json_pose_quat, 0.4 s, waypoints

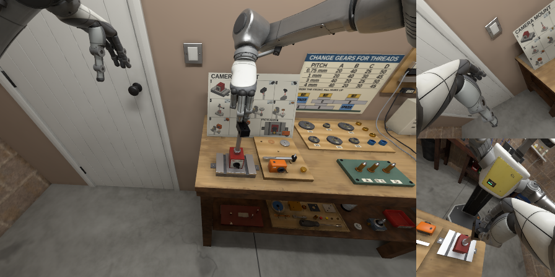R 555 -77 236, 0 -1 -100, -98 18 0, 11, tips 16 37 133, 25 62 135, 7 67 135, -11 46 60. L 586 293 353, 0 0 -100, -100 0 0, 104, tips 9 10 133, 25 -112 135, 7 -113 135, -11 -113 131. Base. Camera 142 7 484, 77 4 -64, 5 -100 0
{"right": {"position": [0.555, -0.077, 0.236], "rotation": [0.004, 0.642, -0.767, 0.002], "gripper": 0.011, "thumb": [0.016, 0.037, 0.133], "index": [0.025, 0.062, 0.135], "middle": [0.007, 0.067, 0.135], "ring": [-0.011, 0.046, 0.060]}, "left": {"position": [0.586, 0.293, 0.353], "rotation": [0.001, 0.707, -0.707, 0.000], "gripper": 0.104, "thumb": [0.009, 0.010, 0.133], "index": [0.025, -0.112, 0.135], "middle": [0.007, -0.113, 0.135], "ring": [-0.011, -0.113, 0.131]}, "base": [0.000, 0.000, 0.000]}

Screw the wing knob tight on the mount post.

{"right": {"position": [0.556, -0.079, 0.234], "rotation": [-0.002, 0.596, -0.803, 0.001], "gripper": 0.000, "thumb": [0.016, 0.065, 0.121], "index": [0.023, 0.049, 0.129], "middle": [0.006, 0.055, 0.129], "ring": [-0.011, 0.045, 0.061]}, "left": {"position": [0.586, 0.293, 0.354]}}
